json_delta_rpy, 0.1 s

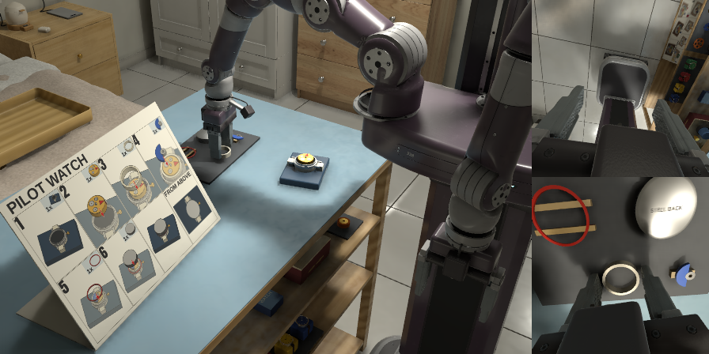R 27 -641 27, 0 0 -100, -98 -19 0, 54. L 342 70 140, 0 0 -100, 0 -100 0, 94. Base. Camera 1075 197 827, -69 -46 -56, -55 83 0

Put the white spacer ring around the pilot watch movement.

{"right": {"grip": 0.39}}
